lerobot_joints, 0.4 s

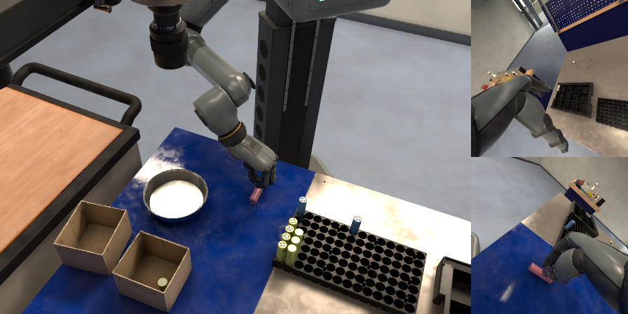R joints -30 33 8 131 58 -69 -40, 358 -319 51, 0 0 -100, 71 71 0, 0, tips 17 39 124, 24 52 125, 6 52 124, -13 40 67. L joints 104 47 -67 78 -103 86 -127, 606 -1 479, 0 0 -100, -100 0 0, 96, tips 17 13 122, 29 -106 123, 6 -107 125, -18 -107 121. Torso joints 695. Camera 993 -623 841, -65 25 -71, 35 94 1
{"right_j1.pos": -30.5, "right_j2.pos": 33.3, "right_j3.pos": 7.6, "right_j4.pos": 130.5, "right_j5.pos": 58.4, "right_j6.pos": -69.2, "right_j7.pos": -39.9, "right_grip.pos": 0, "right_thumb_x.pos": 16.9, "right_thumb_y.pos": 38.6, "right_thumb_z.pos": 123.8, "right_index_x.pos": 23.9, "right_index_y.pos": 52.0, "right_index_z.pos": 124.6, "right_middle_x.pos": 5.6, "right_middle_y.pos": 51.8, "right_middle_z.pos": 124.4, "right_ring_x.pos": -13.1, "right_ring_y.pos": 40.3, "right_ring_z.pos": 67.1, "left_j1.pos": 104.1, "left_j2.pos": 47.1, "left_j3.pos": -66.7, "left_j4.pos": 78.0, "left_j5.pos": -102.6, "left_j6.pos": 86.2, "left_j7.pos": -126.6, "left_grip.pos": 100, "left_thumb_x.pos": 16.8, "left_thumb_y.pos": 12.6, "left_thumb_z.pos": 122.0, "left_index_x.pos": 29.1, "left_index_y.pos": -106.0, "left_index_z.pos": 123.5, "left_middle_x.pos": 5.6, "left_middle_y.pos": -106.9, "left_middle_z.pos": 124.6, "left_ring_x.pos": -18.0, "left_ring_y.pos": -107.0, "left_ring_z.pos": 121.0, "t1.pos": 694.6}

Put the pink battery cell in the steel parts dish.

{"right_j1.pos": -30.5, "right_j2.pos": 33.3, "right_j3.pos": 7.6, "right_j4.pos": 130.5, "right_j5.pos": 58.3, "right_j6.pos": -69.2, "right_j7.pos": -39.9, "right_grip.pos": 41, "right_thumb_x.pos": 17.0, "right_thumb_y.pos": 18.4, "right_thumb_z.pos": 123.8, "right_index_x.pos": 26.5, "right_index_y.pos": 75.4, "right_index_z.pos": 124.6, "right_middle_x.pos": 5.6, "right_middle_y.pos": 74.8, "right_middle_z.pos": 124.3, "right_ring_x.pos": -13.1, "right_ring_y.pos": 41.0, "right_ring_z.pos": 66.6, "left_j1.pos": 104.1, "left_j2.pos": 47.1, "left_j3.pos": -66.7, "left_j4.pos": 78.0, "left_j5.pos": -102.6, "left_j6.pos": 86.2, "left_j7.pos": -126.6, "left_grip.pos": 100, "left_thumb_x.pos": 16.8, "left_thumb_y.pos": 12.6, "left_thumb_z.pos": 122.0, "left_index_x.pos": 29.1, "left_index_y.pos": -106.0, "left_index_z.pos": 123.5, "left_middle_x.pos": 5.6, "left_middle_y.pos": -106.9, "left_middle_z.pos": 124.6, "left_ring_x.pos": -18.0, "left_ring_y.pos": -107.0, "left_ring_z.pos": 121.0, "t1.pos": 694.6}
